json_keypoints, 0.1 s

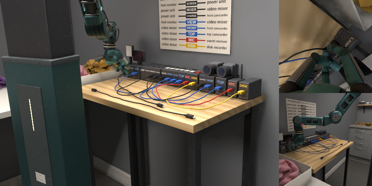R 550 199 42, 55 -14 -82, 80 -19 57, 21, tips 0 29 107, 12 7 155, -12 7 155. Base. Camera -724 -786 355, 79 55 -26, 56 -83 -5
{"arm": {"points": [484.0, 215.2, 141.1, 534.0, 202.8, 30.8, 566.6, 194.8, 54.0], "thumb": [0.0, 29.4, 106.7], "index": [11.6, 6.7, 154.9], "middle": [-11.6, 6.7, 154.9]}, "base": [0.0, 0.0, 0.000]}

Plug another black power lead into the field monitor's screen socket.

{"arm": {"points": [487.6, 214.1, 141.0, 542.7, 200.9, 34.5, 563.5, 195.5, 49.1], "thumb": [0.0, 29.1, 106.4], "index": [-1.3, -0.2, 148.1], "middle": [1.7, -0.7, 147.8]}, "base": [0.1, 0.0, 0.000]}
